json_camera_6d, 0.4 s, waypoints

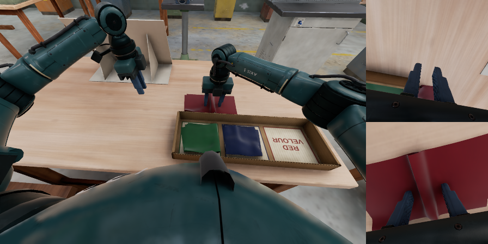R 130 -82 607, 0 62 79, 100 6 -4, 50. L -149 -122 499, 13 62 78, 9 -79 61, 21. Base. Head 10 52. Camera 441, 0 -62 -79
{"right": {"position": [0.130, -0.082, 0.607], "rotation": [0.073, -0.785, 0.615, 0.997, 0.058, -0.045], "gripper": 0.050}, "left": {"position": [-0.149, -0.122, 0.499], "rotation": [-0.987, 0.010, 0.159, 0.091, -0.787, 0.610], "gripper": 0.021}, "base": [0.000, 0.000, 0.000], "head": [0.175, 0.907]}

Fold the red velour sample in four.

{"right": {"position": [0.130, -0.080, 0.610], "rotation": [0.074, -0.784, 0.616, 0.997, 0.058, -0.045], "gripper": 0.047}, "left": {"position": [-0.149, -0.122, 0.500], "rotation": [-0.987, 0.010, 0.159, 0.091, -0.787, 0.610], "gripper": 0.021}, "base": [0.000, 0.000, 0.000], "head": [0.173, 0.907]}
